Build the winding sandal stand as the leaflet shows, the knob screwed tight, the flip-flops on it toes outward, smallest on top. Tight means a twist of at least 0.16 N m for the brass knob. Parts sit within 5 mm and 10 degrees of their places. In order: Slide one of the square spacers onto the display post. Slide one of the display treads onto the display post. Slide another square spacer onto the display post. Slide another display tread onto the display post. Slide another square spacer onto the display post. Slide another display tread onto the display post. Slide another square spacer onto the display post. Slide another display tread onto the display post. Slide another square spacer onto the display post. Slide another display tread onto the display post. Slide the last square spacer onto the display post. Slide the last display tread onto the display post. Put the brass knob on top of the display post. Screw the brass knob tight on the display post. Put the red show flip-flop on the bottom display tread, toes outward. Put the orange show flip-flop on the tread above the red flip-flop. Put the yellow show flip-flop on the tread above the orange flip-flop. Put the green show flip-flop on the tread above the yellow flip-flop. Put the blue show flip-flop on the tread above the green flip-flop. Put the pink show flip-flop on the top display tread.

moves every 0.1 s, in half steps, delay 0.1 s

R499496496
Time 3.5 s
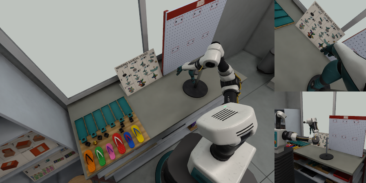C552 R558668402500600500430500572096t515488623i521606624m504606625r487607622l472604602e627677389

R499488496e509492496
R499474496e507480494
R499456494e505464493
R499444494502500502500e501456494
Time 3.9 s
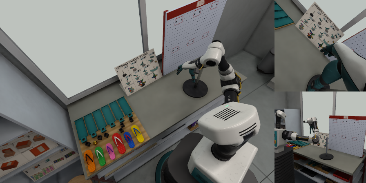C552 R559663401500600500430500572096t515488623i521606624m504606625r487607622l472604602e626674389

R499440496e488460501
R497452497e490466500
R496460499500500498500e501466496
R496462499e508460492
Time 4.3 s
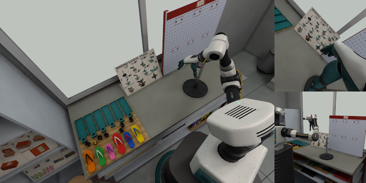C552 R559654401499600500430499572096t515488623i521606624m504606625r487607622l472604602e623668390

R498466498e520458487
Re522472489
R497494497500500500500
R498498498
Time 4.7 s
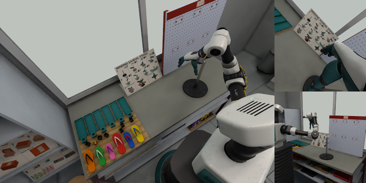C552 R558649401500600500430500572096t515488623i521606624m504606625r487607622l472604602e625661388

hold
hold
hold
hold
Ri501500500r500487501l500497502
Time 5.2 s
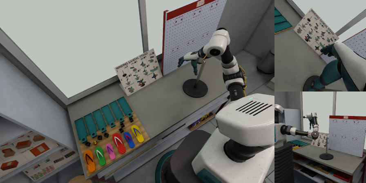C552 R558649402500600500430500572096t515488623i521606624m504606625r487607622l472604602e624661388

Ri502500500m501500500r500460494l502476507
Ri502500500m502500500r502439468l506444494
Rr503450451l507440465
Rr502476457l504463454
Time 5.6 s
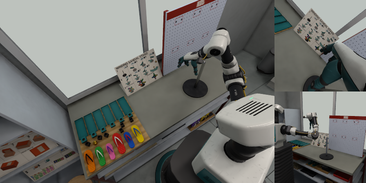C552 R558649402500600500430500572096t515488623i523605624m506606625r489544592l477547595e624661388

Rr501495479l501492468
Rl500501486
Rr500501495l501501494
hold
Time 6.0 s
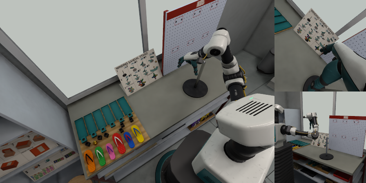C552 R558649402500600500430500572096t515488623i523606624m506606625r490539570l479539561e624661388

R495496497498500502500r500500498
R491498496497502505500r500500499
R485498495495502507500
R480500494492502508500
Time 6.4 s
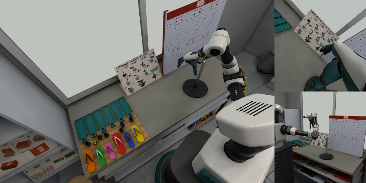C552 R557649401498600498431499572096t515488623i523606624m506606625r490540567l479539559e624661388

R474502494490504510500
R470502494489504515500
R466502493485506518500
R463502492482506520500
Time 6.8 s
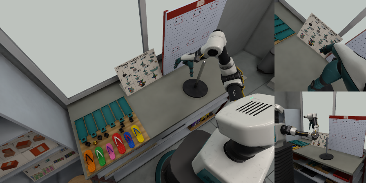C552 R551651400488599491433499574096t515488623i523606624m506606625r490540567l479539559e623663388

R457504489479508523500
R454502488477510524500
R452502488473510527500
R450500489467510528500
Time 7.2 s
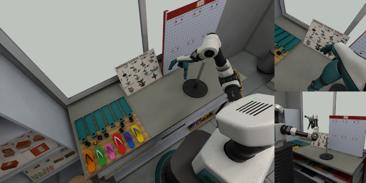C552 R542652398471593476438501578096t515488623i523606624m506606625r490540567l479539559e621667388

R448498489464512531500
R446496488460514532500
R446496489456516532500
R449494491452518531500
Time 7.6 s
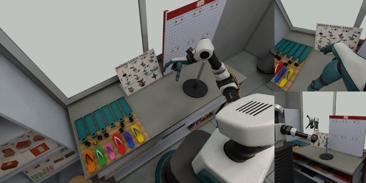C552 R530651396449574456444510582096t515488623i523606624m506606625r490540567l479539559e619673387

R449492493446518533500
R451490499440520534500
R454490504436522533500
R459488509432522534500
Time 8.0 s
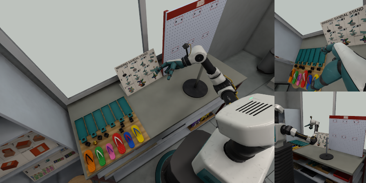C552 R519649395428537441451532581096t515488623i523606624m506606625r490540567l479539559e616680384

R462488515426522535500
R468490523423522534500
R474494530419522532500
R481496535417520533500
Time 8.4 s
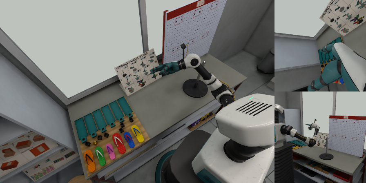C552 R511645400416485448451561562096t515488623i523606624m506606625r490540567l479539559e615689380

R486496538415520533500
R493498541413518534500
R497500542412516536500
R503500540412514538500
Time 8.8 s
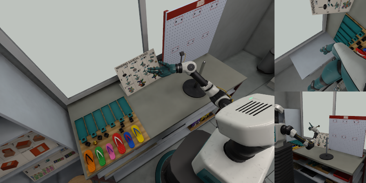C552 R509643411420442484440576524096t515488623i523606624m506606625r490540567l479539559e613697374

R505496534415510540500
R510492528415506544500
R513488522418500547500
R513482513423496548500
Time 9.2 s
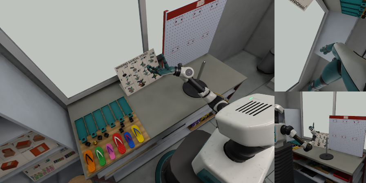C552 R512642421445426538417551480096t515488623i523606624m506606625r490540567l479539559e609707366

R515474505425492550500
R518466498428488553500
R519462492431484557500
R520458487434480560500
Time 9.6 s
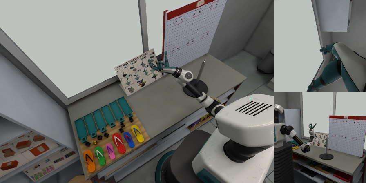C552 R516638424464437569409507459096t515488623i523606624m506606625r490540567l479539559e606710363

R523452483436476562500
R527450482439474565500
R533452482440472569500
R536456486440472571500e459514481
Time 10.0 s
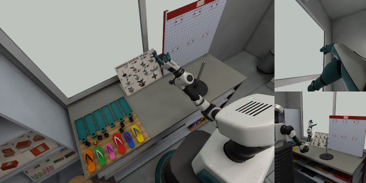C552 R522630422474461588428446455096t515488623i523606624m506606625r490540567l479539559e599714359

R539462493439472573500e462510484
R542476505439474575500e459508483
R543494517438480571500
R540514530441488565500
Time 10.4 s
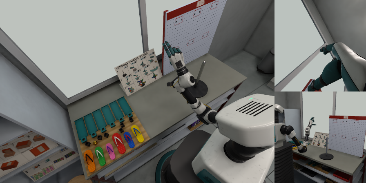C552 R531627424467492594484402486096t515488623i523606624m506606625r490540567l479539559e588717354

R533532540442496554500
R527550545443502546500
R520564545445504537500
R515574542447508528500
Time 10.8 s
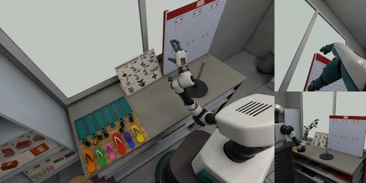C552 R537636432464516592516404523096t515488623i523606624m506606625r490540567l479539559e584718352

R510580537447510520500
R507584529448510516500
R503586522449510511500
R501584514451508509500
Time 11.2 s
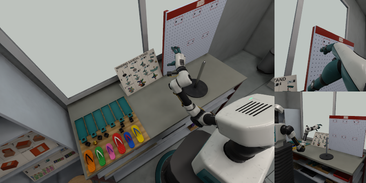C552 R539658440465548580533426559096t515488623i523606624m506606625r490540567l479539559e579717351

R499582506452508507500
R500578500456508504500
R498574492458506503500
R497568486460506503500
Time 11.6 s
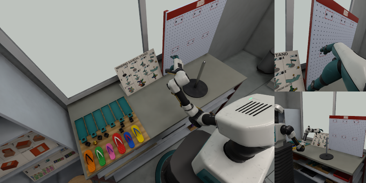C552 R539674441466568565539448576096t515488623i523606624m506606625r490540567l479539559e577717350

R496564482462506502500
R496556480465506500500
R495552479467504499500
R497544478469504501500
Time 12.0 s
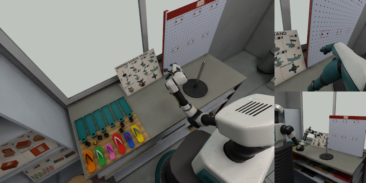C552 R538691436467584543543473586096t515488623i523606624m506606625r490540567l479539559e574717350

R497538478471504500500
R497534476475502497500
R497530476479502499500
R497524478481502498500
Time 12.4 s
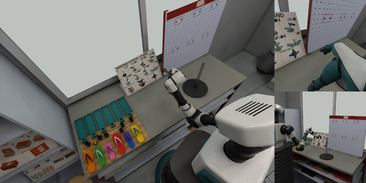C552 R538698432468590529545488588096t515488623i523606624m506606625r490540567l479539559e572716350

R498520482483502498500
R498514484487500499500
R499510486490500500500
R500506490492500500500
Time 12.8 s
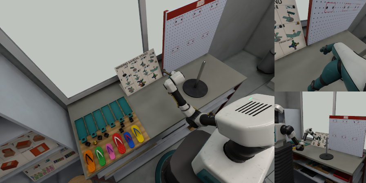C552 R537704428469593518546498589096t515488623i523606624m506606625r490540567l479539559e571716349

R501502494
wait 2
R499496496
hold
B500501502
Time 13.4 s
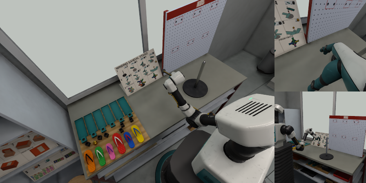C552 R537704427469594516546500589096t515488623i523606624m506606625r490540567l479539559e571716349

B499507509
B498516521
B496526534
B494535546
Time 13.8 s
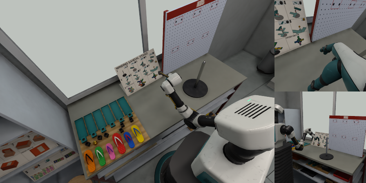C552 R525705421468594514540500592096t515488623i523606624m506606625r490540567l479539559e562716344

B493543556
B491549565
B490553570
B490556574
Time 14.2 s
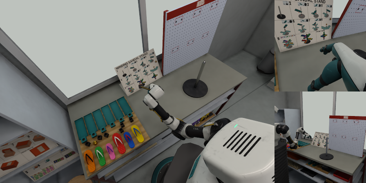C552 R491704396466594509525500597096t515488623i523606624m506606625r490540567l479539559e544716330

B490555574
B489555573
B490551568
B491547562
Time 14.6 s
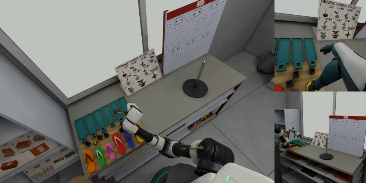C552 R453704356465594501503500600096t515488623i523606624m506606625r490540567l479539559e520716304

B493539552
B495532542
B497522530
B498512517
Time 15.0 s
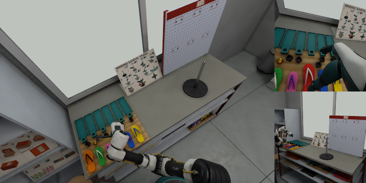C552 R432704322466594496487500599096t515488623i523606624m506606625r490540567l479539559e505716279

hold
hold
hold
hold
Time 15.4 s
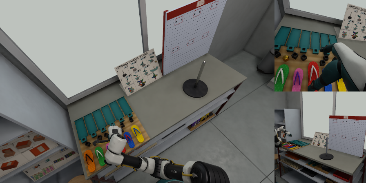C552 R431705322465594495486500599096t515488623i523606624m506606625r490540567l479539559e504716278

hold
hold
hold
hold
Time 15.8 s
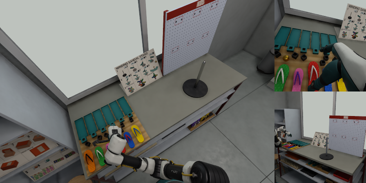C552 R431704321465594495486500599096t515488623i523606624m506606625r490540567l479539559e504716277

R492516510500508502500t500504501i500494501m500495500
R478536519499518504500t500512501i500485501m500488500
R464554533500528508500i500486501m500488500
R458564540500536510500t500513500i501489500m500488500
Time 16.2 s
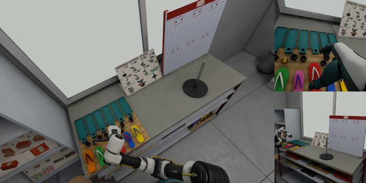C552 R427711326462593499498500600081t515498624i523592626m506596625r490540567l479539559e505716277

R456572543503540512500t500512500i501489500m500488500
R458566540503538512500t500513500i500489500m500488500
R466552532502530510500t500512500i500490500m500488500
R479534523501520506500t500506500i500498500m500498500r500500499
